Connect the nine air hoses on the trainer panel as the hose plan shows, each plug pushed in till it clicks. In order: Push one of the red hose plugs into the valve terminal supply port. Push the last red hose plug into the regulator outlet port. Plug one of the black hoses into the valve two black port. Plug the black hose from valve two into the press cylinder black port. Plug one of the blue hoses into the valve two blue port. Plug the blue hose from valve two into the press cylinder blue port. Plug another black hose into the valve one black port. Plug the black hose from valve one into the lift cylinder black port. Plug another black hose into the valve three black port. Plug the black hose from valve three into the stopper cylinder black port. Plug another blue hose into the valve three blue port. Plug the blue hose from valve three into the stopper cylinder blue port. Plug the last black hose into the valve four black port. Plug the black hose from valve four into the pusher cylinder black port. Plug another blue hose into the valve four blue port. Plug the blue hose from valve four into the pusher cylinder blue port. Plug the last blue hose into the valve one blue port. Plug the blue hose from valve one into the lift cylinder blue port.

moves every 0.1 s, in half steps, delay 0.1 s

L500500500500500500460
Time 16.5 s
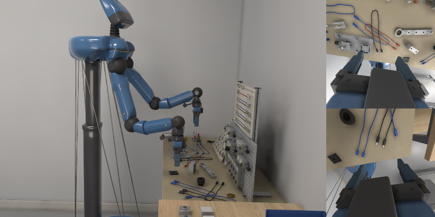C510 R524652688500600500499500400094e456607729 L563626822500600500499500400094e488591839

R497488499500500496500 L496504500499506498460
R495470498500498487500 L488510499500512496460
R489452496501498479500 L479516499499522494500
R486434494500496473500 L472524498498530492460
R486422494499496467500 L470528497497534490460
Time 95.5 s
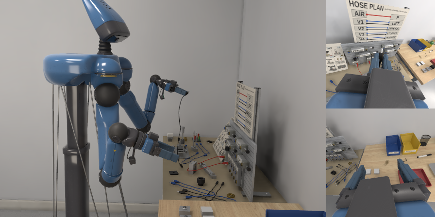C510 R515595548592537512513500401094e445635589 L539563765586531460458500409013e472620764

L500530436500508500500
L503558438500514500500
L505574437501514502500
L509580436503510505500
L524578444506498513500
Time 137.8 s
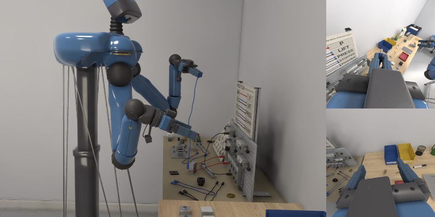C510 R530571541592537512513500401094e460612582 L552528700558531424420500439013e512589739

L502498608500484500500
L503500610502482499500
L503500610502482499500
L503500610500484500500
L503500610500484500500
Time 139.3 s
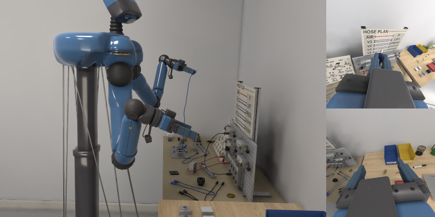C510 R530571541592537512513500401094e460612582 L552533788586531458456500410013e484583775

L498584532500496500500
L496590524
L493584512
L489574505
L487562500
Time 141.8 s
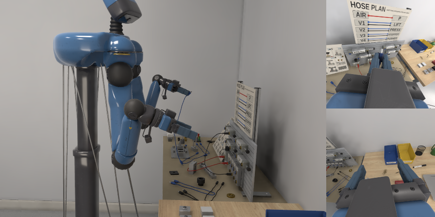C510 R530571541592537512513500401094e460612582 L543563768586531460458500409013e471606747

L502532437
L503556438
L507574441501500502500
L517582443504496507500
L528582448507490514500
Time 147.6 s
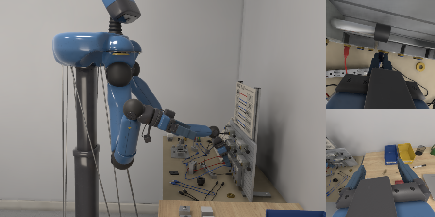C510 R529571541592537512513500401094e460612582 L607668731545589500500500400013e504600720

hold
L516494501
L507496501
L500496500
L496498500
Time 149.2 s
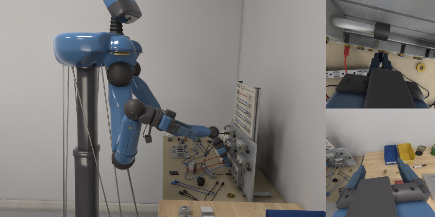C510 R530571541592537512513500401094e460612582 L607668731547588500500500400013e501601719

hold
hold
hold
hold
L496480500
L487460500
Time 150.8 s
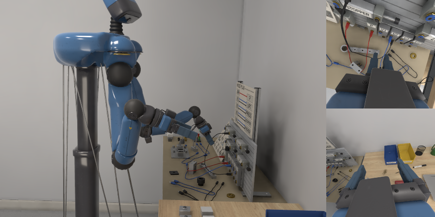C510 R530571541592537512513500401094e460612582 L578637741551586509518500402023e476612717

L436532569502464499500
L442534568502464499500
L451538568502464499500
L459544567502464499500
L465548566502464499500
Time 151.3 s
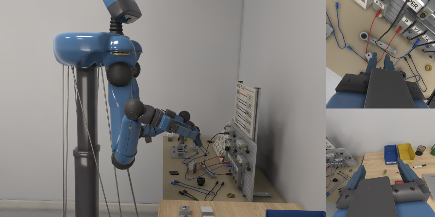C510 R530571541592537512513500401094e460612582 L561649762545585528553500415023e462614715

L470548566502464499500
L473548567502464499500
L474550564500464500500
L476550561500464500500
L477550558502464499500
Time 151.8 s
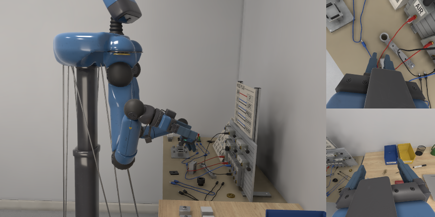C510 R530571541592537512513500401094e460612582 L554661778535584540576499435023e463614716

L480552554502466499500
L482552554502466499500
L481552552500464500500
L482548549500466500500
L484538539501474502500
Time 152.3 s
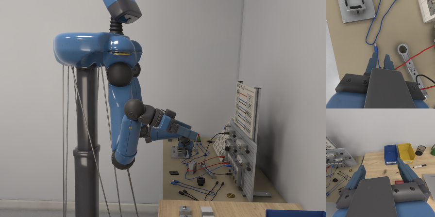C510 R530571541592537512513500401094e460612582 L548676794520584551593499464023e469613721

L489528528501482502500
L494514514502490499500
hold
hold
hold
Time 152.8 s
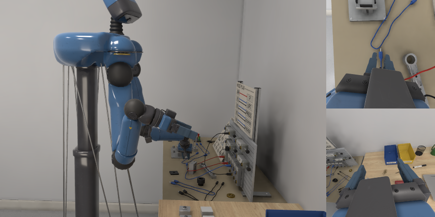C510 R530571541592537512513500401094e460612582 L546681799514583553597500476023e474612725

hold
hold
L504518507498500501500
L508534512498502501500
L508538512
L505536506
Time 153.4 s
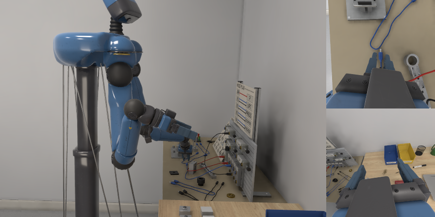C510 R530571541592537512513500401094e460612582 L547686800514584553597500475023e477611728

L501530502
L500522500
L499512498
hold
L500500500
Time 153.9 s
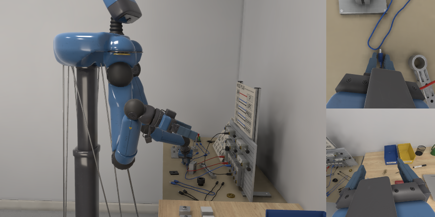C510 R530571541592537512513500401094e460612582 L548692801514584553597500475023e479610729

L500500500500500500476
hold
hold
hold
hold
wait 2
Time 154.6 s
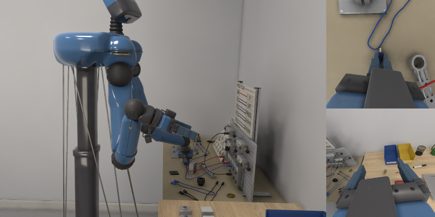C510 R530571541592537512513500401094e460612582 L548692801514584553597500475013e479610729

hold
L495480507
L492456511503502501500
L500428504
L508410494500502500500
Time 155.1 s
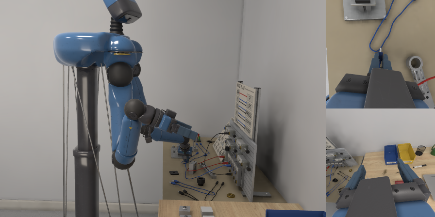C510 R530571541592537512513500401094e460612582 L547683802514583553596500474013e476611727

L514406493500514500500
L517412498502528499500
L516418501502534499500
L518420505504536498500
L520422504504536498500
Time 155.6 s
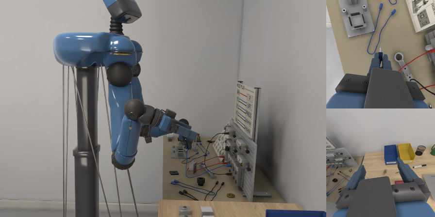C510 R530571541592537512513500401094e460612582 L551661801526583550589500454013e472612724

L521422501504536498500
L523424502502536499500
L526428503502536499500
L532432502501536497500
L538436504501536497500
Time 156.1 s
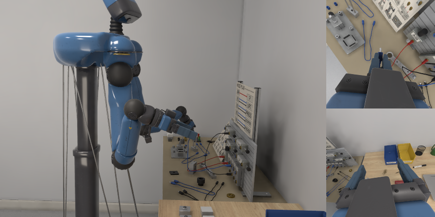C510 R530571541592537512513500401094e460612582 L559638802545581538565500424013e474611729

L538438506502536499500
L540438505502536499500
L539440503499536498500
L539440503499538498500
L539438503501536497500
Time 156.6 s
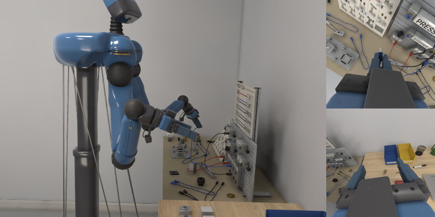C510 R530571541592537512513500401094e460612582 L570621803556580521534500406013e483606740

L539438503499536498500
L546440502500536500500
L556446501501534502500
L576468501498526505500
L589490501498516510500
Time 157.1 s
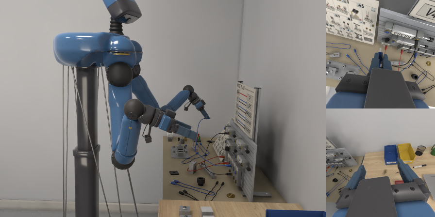C510 R529571541592537512513500401094e460612582 L585607804559581502503500400013e497593752

L576502501501508511500
L554508500
L526506498501498502500
L504500500501498502500
hold
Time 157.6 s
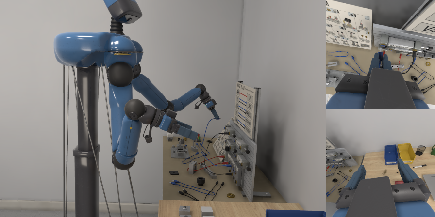C510 R530571541592537512513500401094e460612582 L598608804554584500500500400013e507585755

hold
hold
L502502499
hold
hold
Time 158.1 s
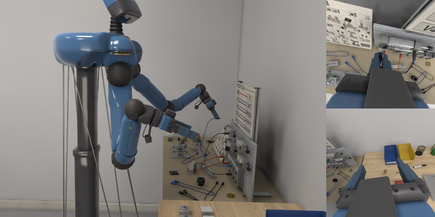C510 R530571541592537512513500401094e460612582 L597608804554584500500500400013e507584755

hold
L501518497
L505540496
L508556494499500498500
L512564492
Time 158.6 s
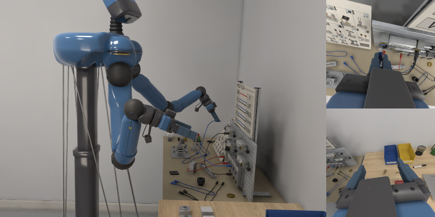C510 R530571541592537512513500401094e460612582 L598614803554584500500500400013e506585754

L516556492
L522538494
L521518497
L517504498
L515498499
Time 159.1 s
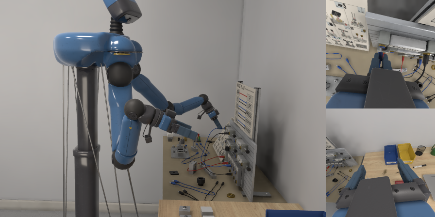C510 R530571541592537512513500401094e460612582 L603625801554584500500500400013e508585753

L517498498
L518498500
hold
L517498498
hold
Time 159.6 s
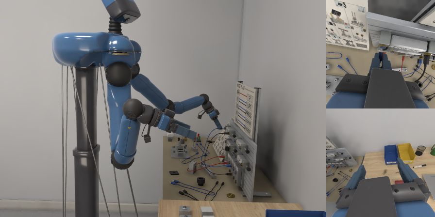C510 R529571541592537512513500401094e460612582 L603625802553585500500500400012e509583754

L516498497
L510498497
L504498498
L498498496500502496500
L494498496
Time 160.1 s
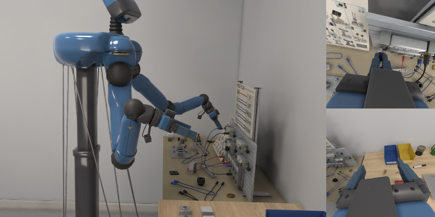C510 R529571541592537512513499401094e460612582 L603625802554584500500500400012e508585753

L494498496
hold
hold
hold
hold
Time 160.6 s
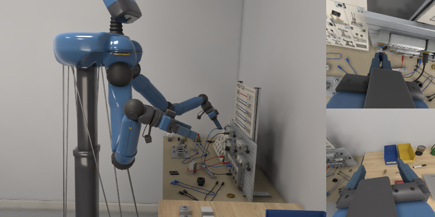C510 R530571541592537512513500401094e460612582 L602625801555584500500500400012e507586753

hold
L507502501
L515504499
L517502498
L519500497
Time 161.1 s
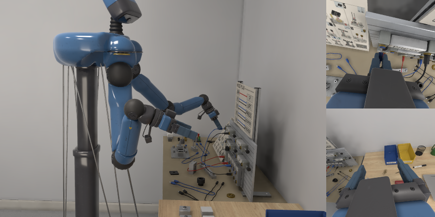C510 R530571541592537512513500401094e460612582 L603626802554584500500500400012e508585753

L518500500
hold
L518502500501500497500
hold
hold
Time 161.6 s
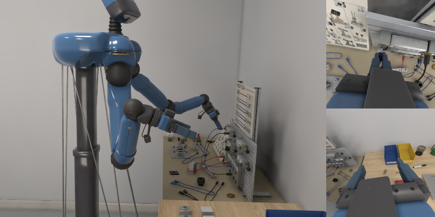C510 R529571541592537512513500401094e460612582 L603626802553585500500500400012e509583754

L513500498
L505500497
L499500498
L494500496
hold
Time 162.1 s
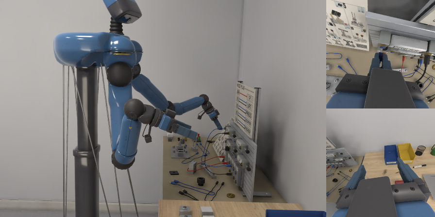C510 R530571541592537511513499401094e460612582 L603626802554584500500500400012e508585753

hold
hold
hold
hold
hold
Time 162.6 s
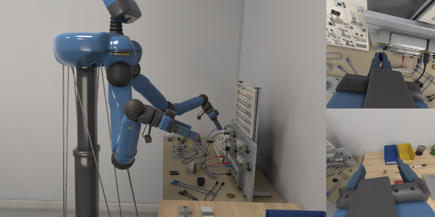C510 R530571541592537512513500401094e460612582 L602626801555584500500500400012e507586753

L506498499
L512496497
L516496497
L517498498
L517498498
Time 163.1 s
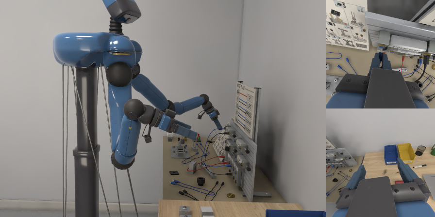C510 R529571541592537512513500401094e460612582 L603626801553585500500500400012e509584753

hold
L517498498
hold
L515498499
L511498499
L504498498
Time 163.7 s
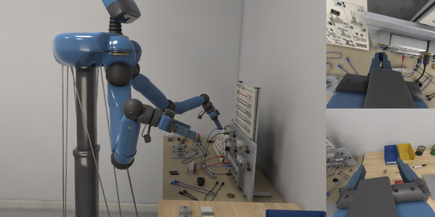C510 R529571541592537512513500401094e460612582 L603625801553585500500500400012e509584753

L499498498
L494498496
L494498496
L496500500
hold
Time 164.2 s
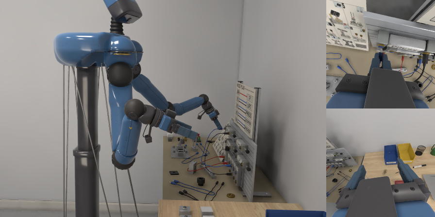C510 R530571540592537511513500401094e460612582 L603625800554584500500500400012e507586752

hold
hold
hold
L507498501
L513498505
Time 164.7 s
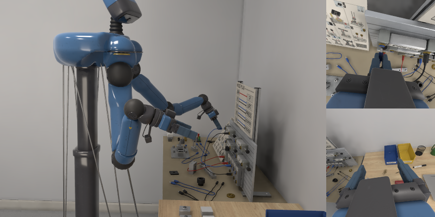C510 R530571541592537512513500401094e460612582 L602625801555584500500500400012e507586753

L515498504
L517500503
hold
L511500504
L510500502
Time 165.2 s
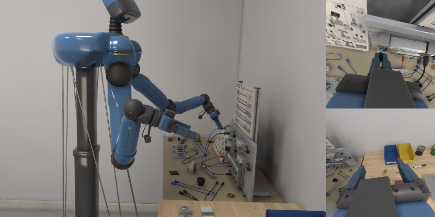C510 R529571541592537512513500401094e460612582 L604625801554584499499500400012e510583754

hold
hold
L517500503
L521498503
L523500502
L528500502
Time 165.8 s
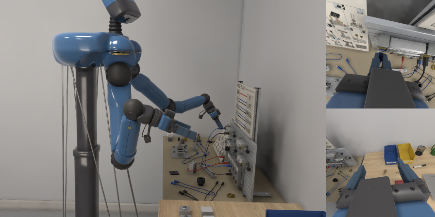C510 R529571541592537512513500401094e460612582 L605625801553585499499499400012e511582754

L532498502
L536500500
hold
L530500501
L530500501
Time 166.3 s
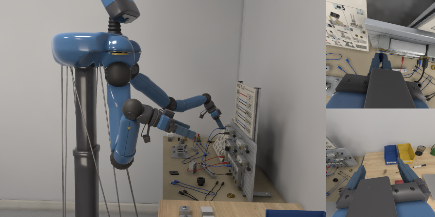C510 R528571541592537512513500401094e460612582 L606625802552586499500499400012e512579755

hold
L524502499501500493500
hold
L521502501
L513502500
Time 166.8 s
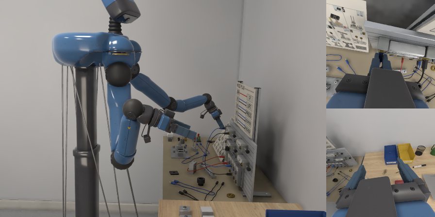C510 R529571541592537512513500401094e460612582 L607625801553585500500500400012e513579755

L504502500
L497504499
L491504500
L490504498
hold
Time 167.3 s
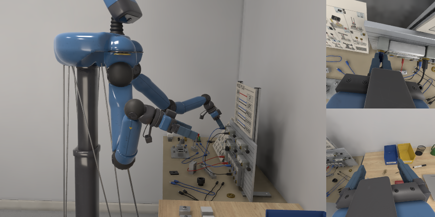C510 R530571541592538511512500401094e460612582 L607625801556583500500500400012e510583754

hold
L495502498498500505500
L496502500499500507500
L497502499499500507500
L500502500499500507500
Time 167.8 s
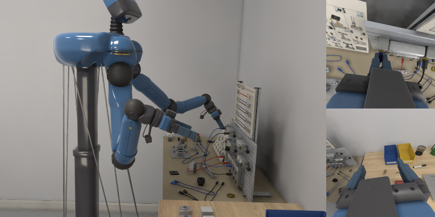C510 R530571541592537512513500401094e460612582 L607625801554584500500500400012e511582754

L504502500
L510500502
L516500501501500502500
L521500501
hold
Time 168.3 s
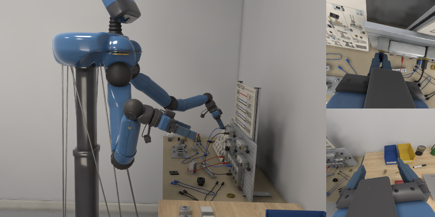C510 R529571541592537512513500401094e460612582 L607624801550587499500499400012e514577755

L519500502
hold
hold
L512500503
L505502502
